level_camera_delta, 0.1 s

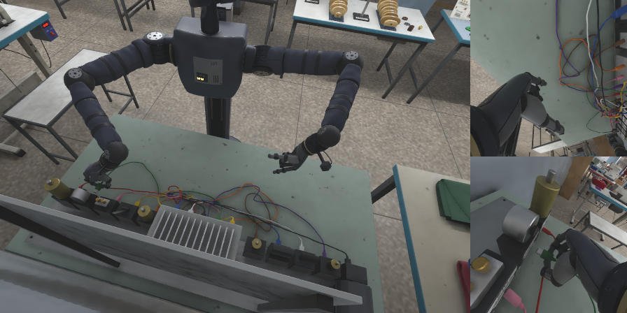R -485 818 402, -6 97 -24, -98 -1 20, 5, tips 19 32 107, 18 59 108, 7 45 62, -10 43 56, -22 41 51. L 185 708 459, -94 34 3, -34 -94 1, 71, tips 15 12 123, 15 -105 124, 7 -43 74, -10 -40 66, -22 -39 60. Base. Camera 862, 4 82 57, 100 -5 0

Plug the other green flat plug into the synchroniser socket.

R501499499500500500495t501519490i504481487m500500500r500500500l500500500 L500500500500500500499t500500500i500499499m500500500r500501500l500500500 B500500500
